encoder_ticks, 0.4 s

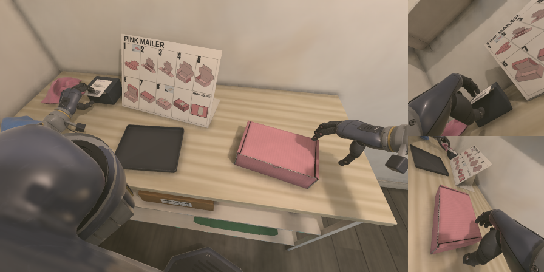R joints 42 66 -67 82 87 -69 -35, 555 -115 142, 6 13 -99, 43 89 14, 81, tips 15 0 125, 21 95 125, 4 98 125, -12 99 122, -27 90 109. L joints 77 48 16 31 86 -65 -105, 380 782 76, 76 30 -58, -54 -21 -82, 33, tips 15 -23 124, 23 -71 125, 6 -71 125, -10 -40 66, -21 -39 59. Torso joints 584. Base. Head 31 52. Camera 97 41 599, 53 32 -79, 52 -85 0
2531,2798,1285,2977,3035,1259,1645,81,15,0,125,21,95,125,4,98,125,-12,99,122,-27,90,109,2923,2591,2225,2398,3031,1313,859,33,15,-23,124,23,-71,125,6,-71,125,-10,-40,66,-21,-39,59,584,0,0,2048,2405,2635

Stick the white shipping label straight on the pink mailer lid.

2532,2798,1285,2977,3035,1259,1645,68,15,5,125,21,87,125,4,90,125,-12,90,121,-28,86,109,2912,2616,2231,2353,3036,1330,834,33,15,-23,124,23,-71,125,6,-71,126,-10,-40,66,-21,-39,60,584,0,0,2048,2405,2635
